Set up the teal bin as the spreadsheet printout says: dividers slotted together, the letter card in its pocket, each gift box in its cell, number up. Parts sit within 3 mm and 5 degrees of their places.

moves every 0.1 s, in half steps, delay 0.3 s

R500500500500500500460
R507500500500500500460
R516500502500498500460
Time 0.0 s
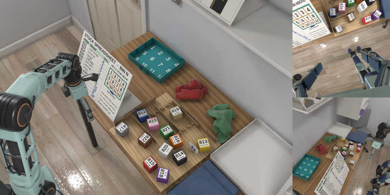C553 R427783454500600500556500417138e408676377

R531502505500496500460
R547506507500494500460
R565508509500492500460
R578508511500490500460
R585508512500490500460
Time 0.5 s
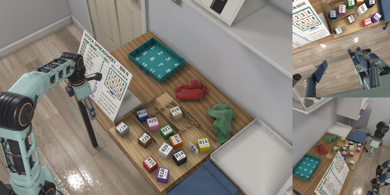C553 R433784455500600500558500419093e410677379

R591510513501488498466
R597514515501488498500
R599514517500488500500
R597512515500488500500
R597510515501488498500
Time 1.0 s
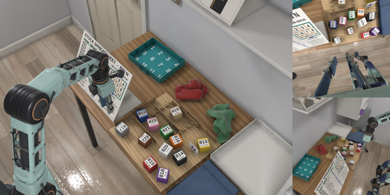C553 R457787458499600499566500425030e420681388

R594508513501488498500
R593508515501488498500
R591508513501488498500
R585506512501488498500
R573504511501490498500
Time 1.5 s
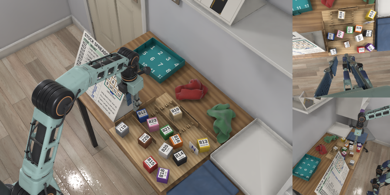C553 R484789463499600499575500434030e434690397

R562504510501492498500
R549506508
R533504506501496498500
R518502503
hold
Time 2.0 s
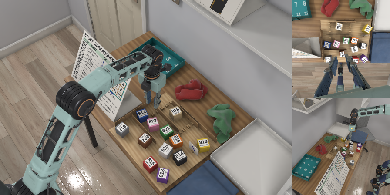C553 R503791465499600499580500440030e446700403

hold
hold
hold
hold
R501500498 B501501500
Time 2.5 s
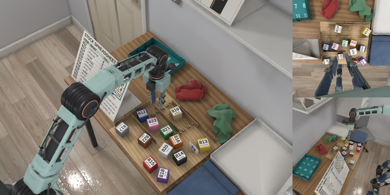C553 R505791466500600500581500441030e447702403

R501500496 B501502500
R501500496
R499500494 B501502500
R500500493 B502503500
R502500494 B502504500
R500500493 B502504500
R500500490 B502504500
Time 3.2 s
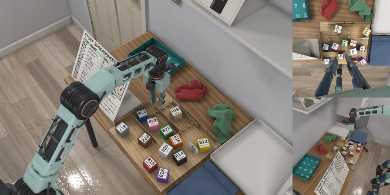C553 R505791465500600500581500441030e447701403

R501500488 B503505500
R501500488 B503505500
R501500488 B503506500
R500500486 B503506500
R502500484 B504507500
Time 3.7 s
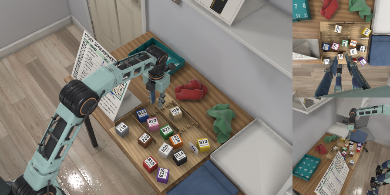C553 R505791466500600500581500441030e446699405

R502500484 B504507500
R502500484 B504507500
R502498484 B504507500
R501500481 B505508500
R502502480 B505509500
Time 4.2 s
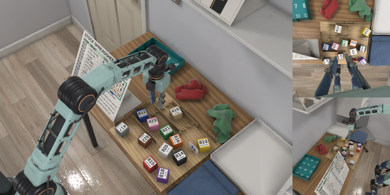C553 R505791466500600500581500441030e445697406

R502500480 B505509500
R501498478 B505510500
R501500478 B505510500
R502502477 B506510500
R502500477 B506510500
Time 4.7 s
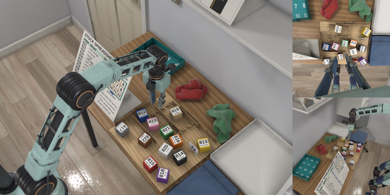C553 R505791466500600500581500441030e444695409

R503500475 B506511500
R501498474 B506512500
R501500474 B506512500
R503500475 B506511500
R503500472 B507512500
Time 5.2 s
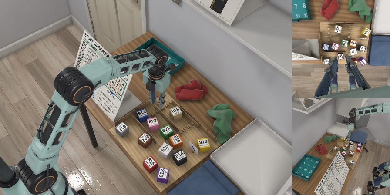C553 R505791465500600500581500441030e442692412

R503500472 B507513500
R503500472 B507513500
R502498470 B507513500
R503500468 B508513500
R502502470 B508513500
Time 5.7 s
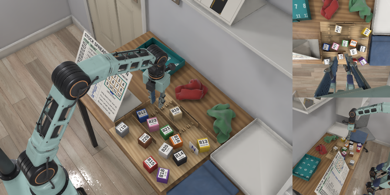C553 R505791466500600500581500441030e440689415

R501500471 B507513500
R503498468 B507514500
R502500467 B508514500
R503500468 B508515500
R503500468 B508515500
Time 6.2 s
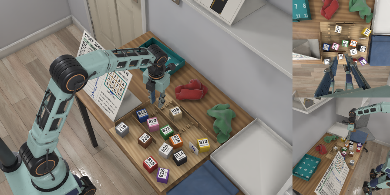C553 R505791466500600500581500441030e438687420

R503500465 B508515500
R502500467 B508514500
R503500468 B508515500
R503500465 B509515500
R502500467 B509515500
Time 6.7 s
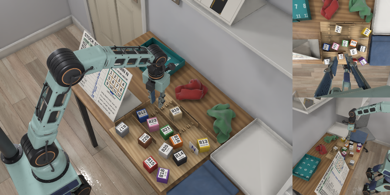C553 R505791466500600500581500441030e436685425

R504500466 B508515500
R503500465 B508516500
R500500466 B509516500
R503500465 B509515500
R504500463 B508515500
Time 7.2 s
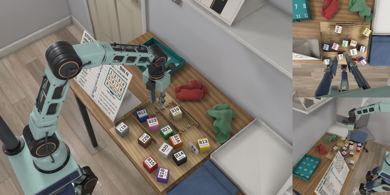C553 R505791466500600500581500441030e434683430

R504500463 B508515500
R502500467 B508515501
R502500467 B509516501
R503500465 B509516500
R503500468 B509515499
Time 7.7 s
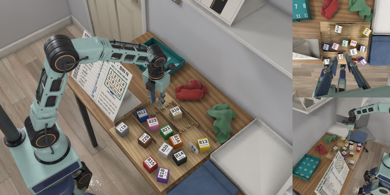C553 R505791466500600500581500441030e432682436

R503500465 B508515500
R503500465 B508515500
R503500465 B508515500
R503500465 B509515500
R502500467 B508515500
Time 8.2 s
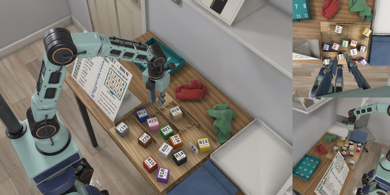C553 R505791466500600500581500441030e430681443

R502500470 B508515500
R502500467 B508515500
R503500468 B508514500
R503500468 B508514500
R503500468 B508514500
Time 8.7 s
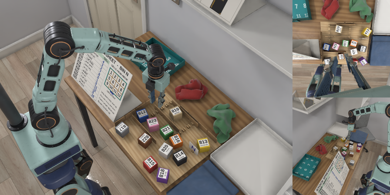C553 R504791466500600500581500441030e429680449

R502500470 B507514500
R502500470 B507514500
R502500470 B508513500
R503500472 B508513500
R504500471 B507513500
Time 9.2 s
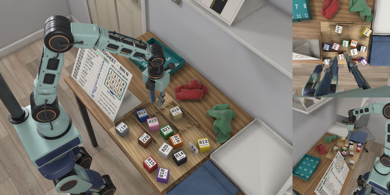C553 R504791466500600500581500441030e428680456

R502500470 B507513500
R500500473 B506512500
R503500472 B506512500
R503500472 B506512500
R501500474 B507511500
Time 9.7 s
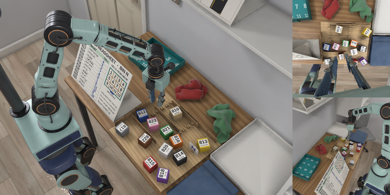C553 R504791467500600500581500441030e427680462

R503500475 B507511500
R502500477 B506511500
R502500477 B505511500
R501500478 B505510500
R504500478 B506509500
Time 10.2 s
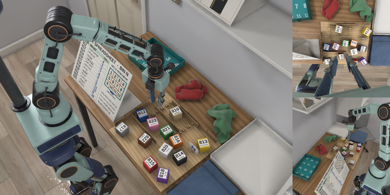C553 R505791467500600500581500441030e427680467

R502500480 B506509500
R501500481 B505509500
R500500480 B504509500
R501500481 B504508500
R503500482 B504507500
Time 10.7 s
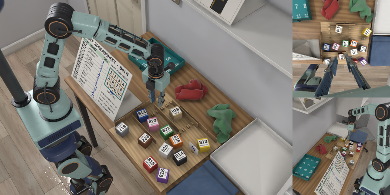C553 R505791467500600500581500441030e427680472

R502500484 B504507500
R500500486 B504507500
R500500486 B504506500
R501500488 B503506500
R502500487 B503505500
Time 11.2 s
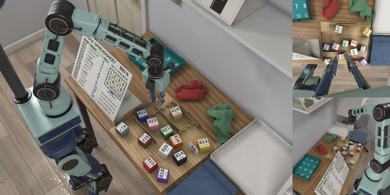C553 R504791467500600500581500441030e427680475

R500500490 B503505500
R501500491 B502505501
R501500491 B502504500
R500498490 B502503500
R501500491 B502503500
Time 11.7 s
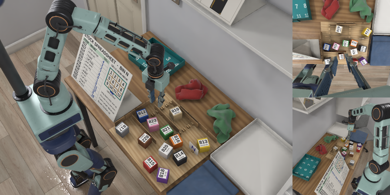C553 R504791467500600500581500441030e427680478

R501500496 B501503500
R500500497 B501502500
R501500496 B501502500
hold
hold
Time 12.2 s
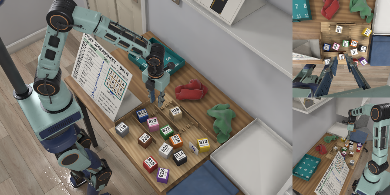C553 R504791467500600500581500441030e427680479

R498500499
hold
hold
hold
hold
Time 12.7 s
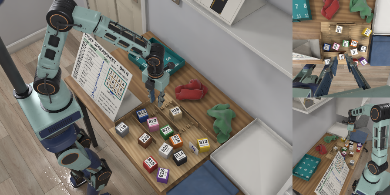C553 R504791467500600500581500441030e427680479

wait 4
R500500500500500500492
R504504501500504500500
R509508501500508500500
R516512502500514500500
R522516501500520500500
R527522500500526500500
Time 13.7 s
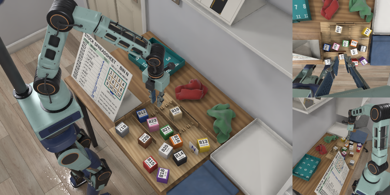C553 R505792467500600500579500439022e428681479

R533526499500532500500
R538528502500534500500
R538530505500534500500
R539530504498536499500
R539528501500536497500
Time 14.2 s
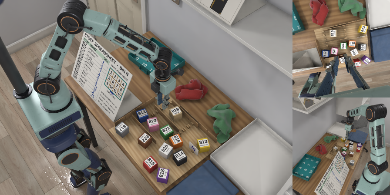C553 R513798467499600500561501421022e438686481

R536530501500536497500
R535532503500536500500
R536530504500534500500
R538530502501534498500
R538530502500536497500
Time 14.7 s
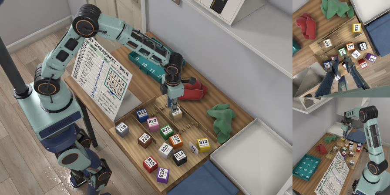C553 R523806468499600500530500405022e449694484

R538532502498536499500
R538530505500536500500
R538528502501536498500
R538528502500536497500
R536528504498534499500
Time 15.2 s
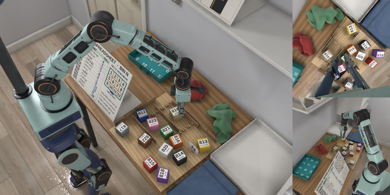C553 R533815469499600500497500400022e459703486

R538528502500534500500
R538530502501536498500
R537532500501536498500
R540530502498534499500
R540530502498534499500
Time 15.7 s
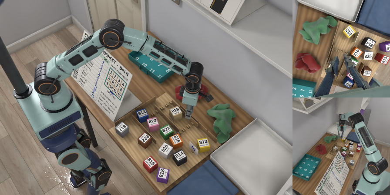C553 R544822470499600500463500407022e467715488

R538530502501536498500
R536528498501536498500
R534526500500532497500
R530524502498526499500
R525518503500520500500
